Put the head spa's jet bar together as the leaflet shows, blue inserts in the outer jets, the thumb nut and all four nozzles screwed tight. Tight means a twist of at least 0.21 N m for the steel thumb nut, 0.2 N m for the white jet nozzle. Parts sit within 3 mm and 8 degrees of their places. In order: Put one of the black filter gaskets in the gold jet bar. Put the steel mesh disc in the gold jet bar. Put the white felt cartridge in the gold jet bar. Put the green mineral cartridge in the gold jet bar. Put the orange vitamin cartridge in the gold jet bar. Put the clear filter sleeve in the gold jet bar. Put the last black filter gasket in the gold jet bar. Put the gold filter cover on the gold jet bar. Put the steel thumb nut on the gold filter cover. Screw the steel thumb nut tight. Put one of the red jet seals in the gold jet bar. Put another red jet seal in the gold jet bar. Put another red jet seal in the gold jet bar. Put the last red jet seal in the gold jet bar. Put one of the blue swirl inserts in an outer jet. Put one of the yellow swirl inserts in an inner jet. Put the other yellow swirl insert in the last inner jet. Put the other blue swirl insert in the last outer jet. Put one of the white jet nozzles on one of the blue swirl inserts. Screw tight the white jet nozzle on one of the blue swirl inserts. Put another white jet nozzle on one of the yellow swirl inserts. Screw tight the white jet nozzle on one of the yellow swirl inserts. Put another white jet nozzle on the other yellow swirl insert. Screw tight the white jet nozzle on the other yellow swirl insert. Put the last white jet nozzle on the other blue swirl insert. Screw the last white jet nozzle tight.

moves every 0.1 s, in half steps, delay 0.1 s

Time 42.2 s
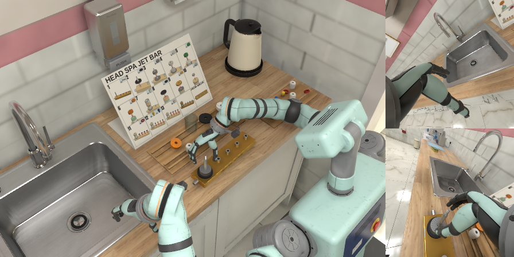C547 R510755449503594465400500492055t513506605i520573605m505574605e593744497 L466713365499600500593501462081t513510603i518411604m503410605e509715302

R512456542504508500500
R522496580509514500500t500499500
R527516597511516499500
R527522597512516498500i500501500
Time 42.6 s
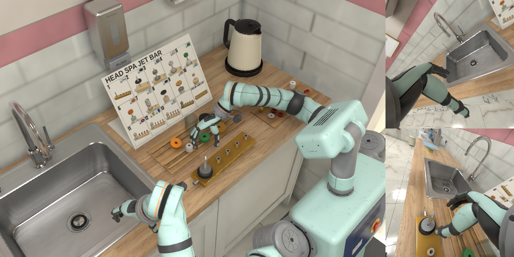C547 R512746458502595468400501498055t513506605i520573605m505573605e596737499 L466713365499600501593501462081t513510603i518411604m503410605e509715302

R525524594512516498500
R523522590512516498500
R522520588512518498500
R524520587512518498500e530514513
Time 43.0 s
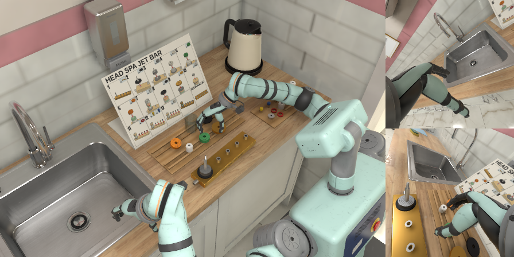C547 R517752480500597476401502510055t513505605i520573605m505573605e606739506 L466713365499600500593501462081t513510603i518411604m503410605e509715302

R524522592512516498500
R523524595512516498500
R525524594512518498500
R527524593512518498500
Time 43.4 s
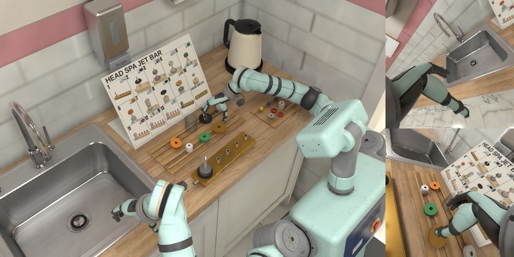C547 R523758504499599486403503525056t513505605i520573605m505573605e615742509 L466713365499600500593501462081t513510603i518411604m503410605e509715302

R525524594513516499500
R524526592513516499500
R524524583512516498500
R521520571511516499500
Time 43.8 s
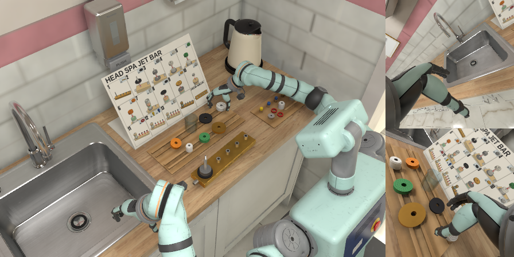C547 R527764522499600494407501536056t513505605i520573605m505573605e618743510 L466713365499600500593501462081t513510603i518411604m503410605e509715302

R515520547
R510518522
R506510506
hold
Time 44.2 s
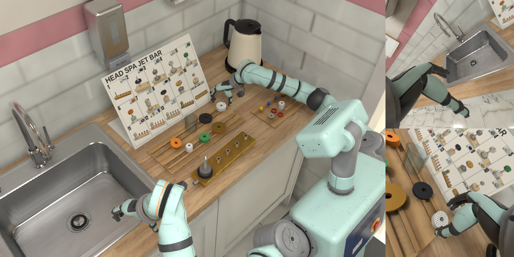C547 R530769534500600499409500542056t513505605i520573605m505573605e621745511 L466713365499600500593501462081t513510603i518411604m503410605e509715302

R502498499
hold
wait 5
R502508499
R501520502
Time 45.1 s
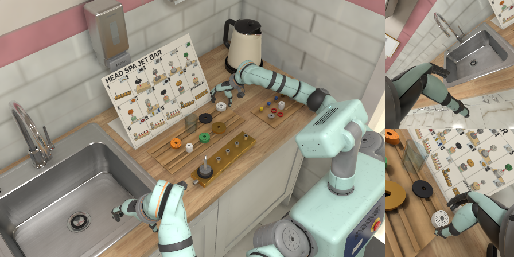C547 R530769534500600499409500542056t513505605i520573605m505573605e621746511 L466713365499600500593501462081t513510603i518411604m503410605e509715302

R501524502
R503522501t500501500i500498500m500497500
Rt500507500i500492500m500492500
Rt500511500i500488500m500488500
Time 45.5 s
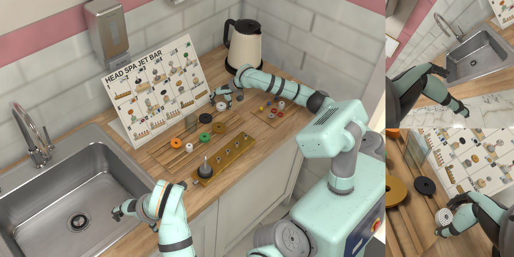C547 R530775534500600499409500542055t513505605i520573605m505573605e621749510 L466713365499600500593501462081t513510603i518411604m503410605e509715302

Rt500511500i500488500m500488500
Rt500510500i499495500m500495500
Rt500499500m500499500
Rt500504499i499498499m500498499
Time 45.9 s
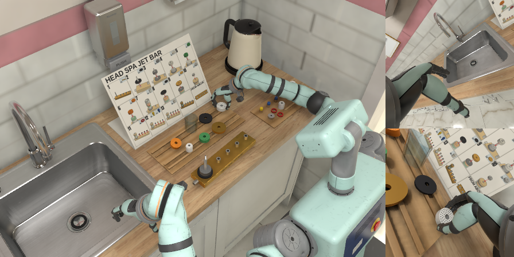C547 R530775534500600499409500542036t513514605i520562606m505562606e621749510 L466713365499600500593501462081t513510603i518411604m503410605e509715302

Rt500508498i500495499m500495498
Rt501511498i500495499m500495498
R502494499t501512498i500494499m500494498
R502480499t501515497i499493499m500493498
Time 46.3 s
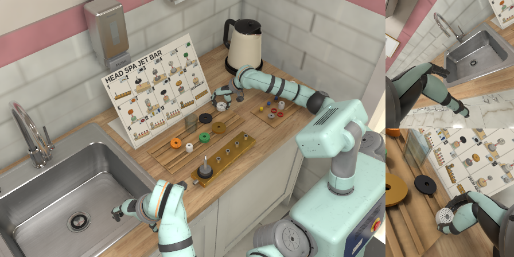C547 R530775534500600499409500542035t513514604i520562605m505562605e621749510 L466713365499600500593501462081t513510603i518411604m503410605e509715302

R502464495
R496458468500496500500t501517497i499491499m500491498
R489460440500492500500
R484462422500486500500
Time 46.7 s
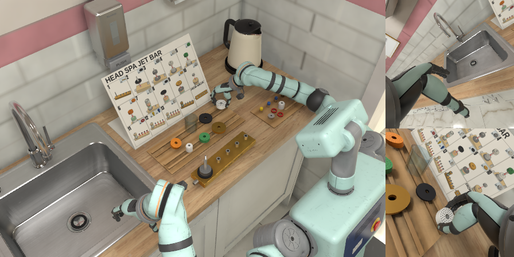C547 R528767527500600499408500540034t513515604i520561606m505561605e620745510 L466713365499600500593501462081t513510603i518411604m503410605e509715302

R482464416500484500500
R484466410500484500500
R485466408500484500500
R482464407498484501500
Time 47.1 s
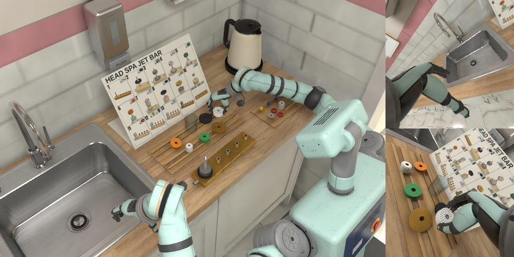C547 R524761510500600500404500529034t513515605i520561606m505561605e617742510 L466713365499600500593501462081t513510603i518411604m503410605e509715302

R482462407497484499500
R485464408497484499500
R488464410498482501500
R488464410500482500500
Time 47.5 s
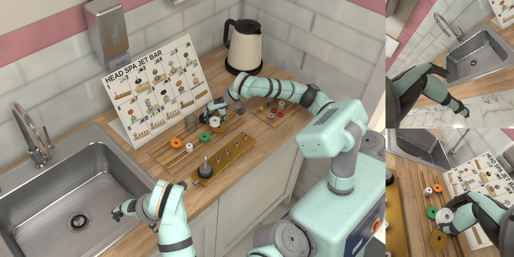C547 R520753490500600499402500518034t513515605i520561606m505561605e609737507 L466713365499600500593501462081t513510603i518411604m503410605e509715302

R484462410500484500500
R480458408498484501500e448476469
R480456408498484501500e445476464
R480458412500484500500
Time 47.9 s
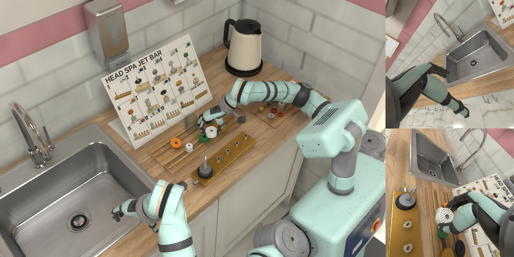C547 R515744467500600499400500503034t513515605i520561606m505561605e597730500 L466713365499600500593501462081t513510603i518411604m503410605e509715302

R483464420500486500500
R490474434498486501500
R498484451498488501500
R499492466
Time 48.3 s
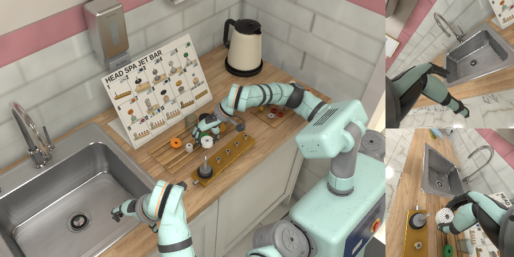C547 R512739453500600500400500494034t513515605i520561606m505561605e590725495 L466713365499600500593501462081t513510603i518411604m503410605e509715302

R500498475
R501506486
R501514493
R501510497500498500500
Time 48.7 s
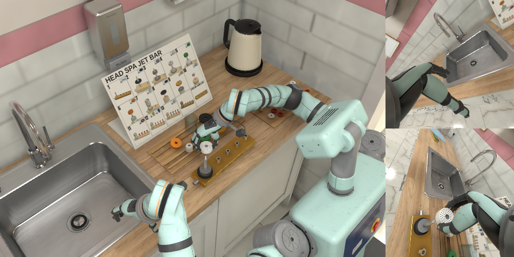C547 R511740448500600499400500493034t513515605i520561606m505561605e588724492 L466713365499600500593501462081t513510603i518411604m503410605e509715302

hold
hold
hold
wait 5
R504512500
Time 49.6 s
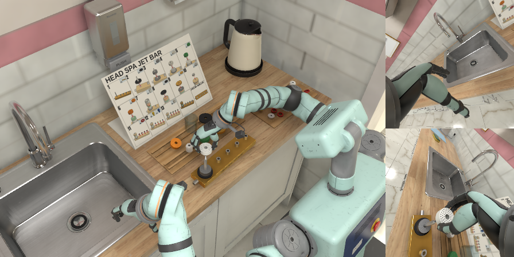C547 R511741448500600499400500492034t513515605i520561606m505561605e588726492 L466713365499600500593501462081t513510603i518411604m503410605e509715302

R504528500
R503530501
R502524499
R502520499
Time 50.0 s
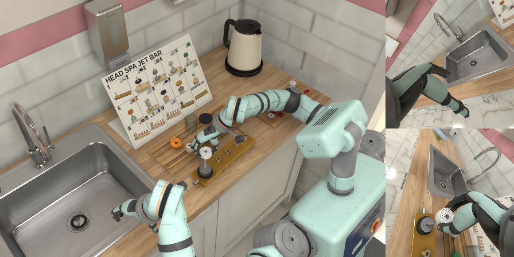C547 R511748448500600499400500492034t513515605i520561606m505561605e588730493 L466713365499600500593501462081t513510603i518411604m503410605e509715302

R502520499
R503520498
R504522500t501514497i499493498m499493498
R504526500t500512498i499494498m499494498
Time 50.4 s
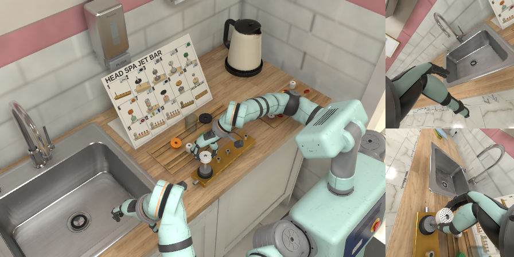C547 R511752448500600499400500492034t513515605i520561606m505561605e588733493 L466713365499600500593501462081t513510603i518411604m503410605e509715302

R503530498
R503538501e502540499
R505548502
R504542500
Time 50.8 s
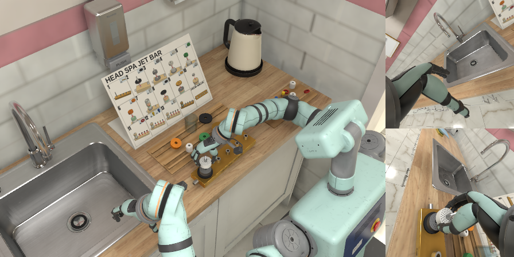C547 R511761448500600499400500492034t513515605i520561605m504561605e589739494 L466713365499600500593501462081t513510603i518411604m503410605e509715302

R504530500
R506514499
R504502500
Rt501513498i499493499m501493498
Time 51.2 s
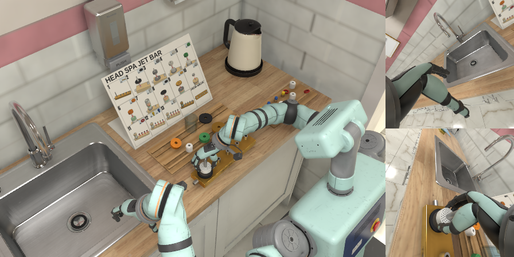C547 R511767448500600499400500492033t513515604i521561605m505561605e590744494 L466713365499600500593501462081t513510603i518411604m503410605e509715302

Rt501515497i499492499m501492498
Rt501512498i499494499m500493498
Rt500504500i500498500m500498500
Rt500499500i500501500m499500500
Rt500498500i500501500m500501500
R503500501t500498500i500502500m500502500
Rt500498500i500502500m500502500
Rt500495500i500507500m500506500
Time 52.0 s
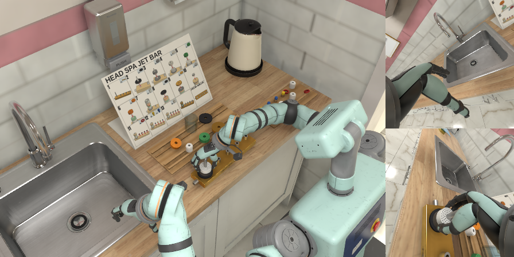C547 R511767448500600499400500492038t513513605i521563605m504563605e590745494 L466713365499600500593501462081t513510603i518411604m503410605e509715302

Rt500493500i499509500m500509500
Rm501507500
Rt500497500
R503492498
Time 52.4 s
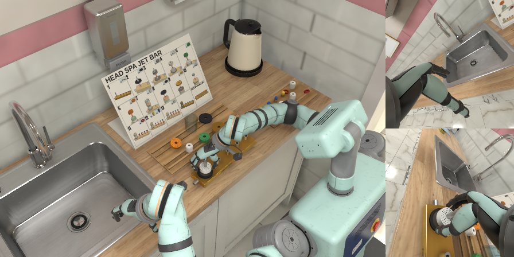C547 R511767448500600499400500492052t513507605i520571605m505571605e590745494 L466713365499600500593501462081t513510603i518411604m503410605e509715302

R503470498m500501500
R503446496
R501428497
R500422504
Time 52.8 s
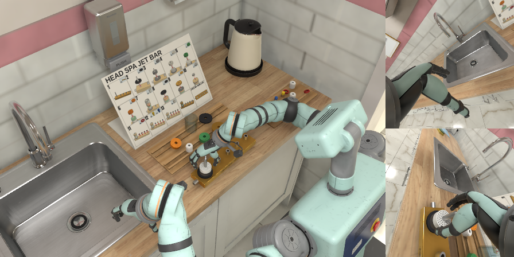C547 R511761448500600499400500492054t513506605i520572605m505572605e589740494 L466713365499600500593501462081t513510603i518411604m503410605e509715302

R501432518500502500500
R504454535500506500500t500499500i500501500m500501500
R504492560498512501500
R507526581501514502500i500501500
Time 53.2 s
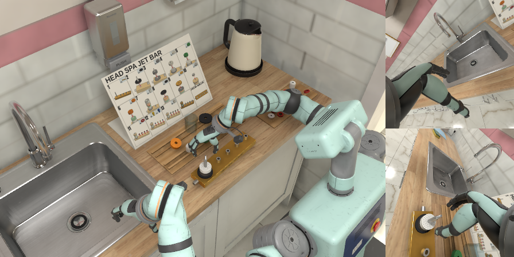C547 R511748452501600499400501494054t513506605i520572605m505573605e589730494 L466713365499600501593501462081t513510603i518411604m503410605e509715302

R505540587501516502500
R503542583500516500500e529542518
R504542585500516500500
R506540584500516500500
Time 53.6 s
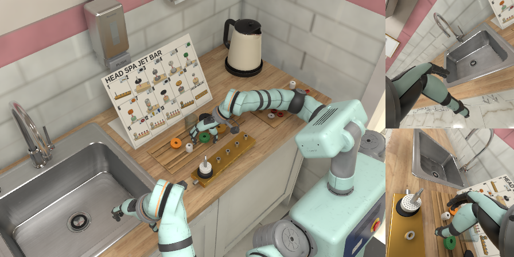C547 R511757472500600499400500507055t513505605i520573605m505573605e598740501 L466713365499600500593501462081t513510603i518411604m503410605e509715302

R506538577502516499500
R505536566503514501500
R504532544
R503524521
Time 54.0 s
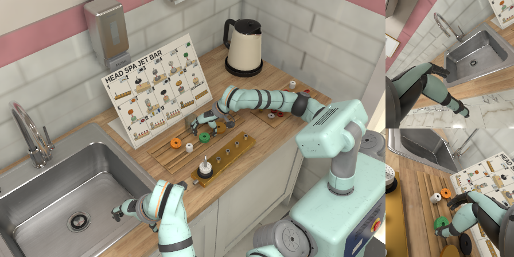C547 R512766488500600499402500518055t513505605i520573605m505573605e603745503 L466713365499600500593501462081t513510603i518411604m503410605e509715302

R502512508
hold
hold
R502496499
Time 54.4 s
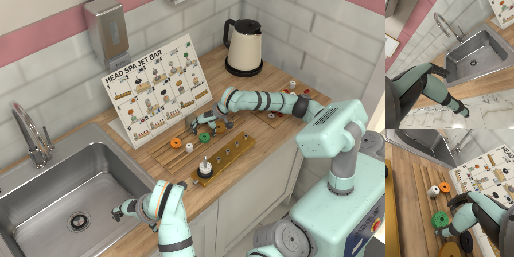C547 R511769490500600499402500518055t513505605i520573605m505573605e603746503 L466713365499600501593501462081t513510603i518411604m503410605e509715302

hold
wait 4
R504510503
R505524504
R505528504
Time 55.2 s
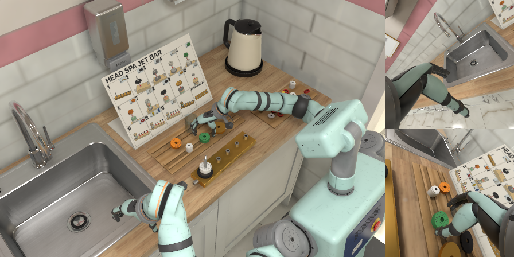C547 R511770490500600500402500518055t513505605i520573605m505573605e603747503 L466713365499600500593501462081t513510603i518411604m503410605e509715302

R504522503t500502500i500498500m500497500
R503510501t500508500i500492500m500492500
Rt500511500i500488500m500488500
R503496501t500511500i500488500m500488500
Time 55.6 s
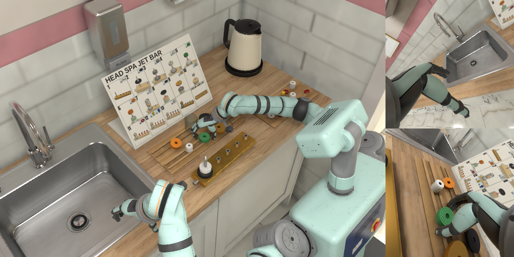C547 R511775491500600499402500518047t513509605i520569605m505569605e604750503 L466713365499600500593501462081t513510603i518411604m503410605e509715302

R504494503t500509500i500495500m500495500
Rt500499500i500499500m500499500
R503496501t501504499i500498499m500498499
Rt501508498i499495499m500495498
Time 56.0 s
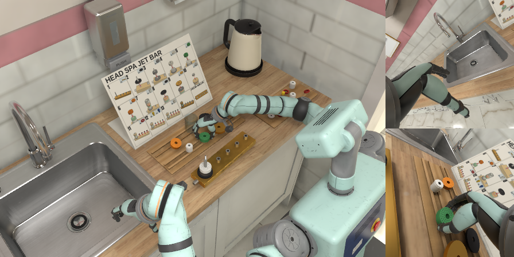C547 R511775491500600500402500518036t512514605i520563606m505563606e604750503 L466713365499600500593501462081t513510603i518411604m503410605e509715302

R502496499t501511498i499495499m500495498
R502494499t501512498i499494499m500494498
R502480499t501515497i499493499m500493498
R504464495
